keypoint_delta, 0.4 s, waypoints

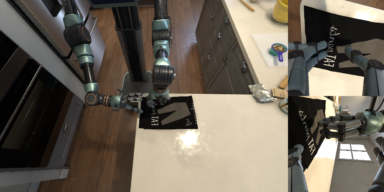R -66 575 259, 98 11 -13, 12 -99 3, 126, tips 0 -78 144, 12 84 139, -12 84 139. L 15 612 282, -8 100 -2, 99 8 10, 36, tips 0 27 145, 12 -26 147, -12 -26 146. Camera 1586, -8 88 47, 100 9 0

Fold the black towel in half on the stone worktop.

R500500500t500500501i500503499m500503499 L496502485523497488513505506t500500500i500500500m500500500
